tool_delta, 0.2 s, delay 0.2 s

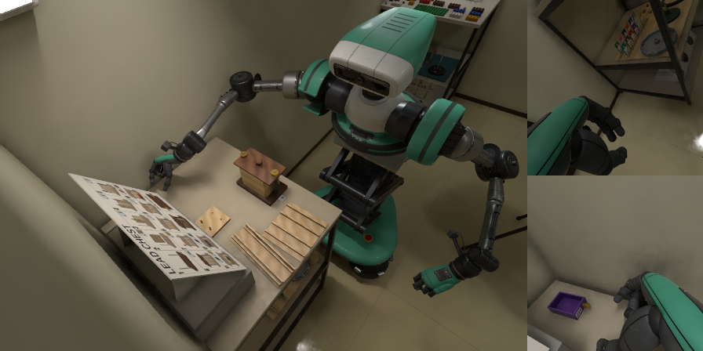R -461 804 640, -36 72 -59, -82 5 57, 38, tips 15 11 124, 15 83 126, 6 44 74, -10 40 66, -21 39 60. L 457 1065 336, 0 100 0, 98 0 18, 13, tips 15 -33 124, 24 -61 125, 7 -61 125, -10 -40 66, -21 -39 60. Base. Camera 1672, -7 78 63, 100 9 0

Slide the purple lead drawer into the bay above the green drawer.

R515511526499500501501t500500500i500500500m500500500r500500500l500500500 L500500500t500500500i501499500m500500500r500500500l500500500 B500500500
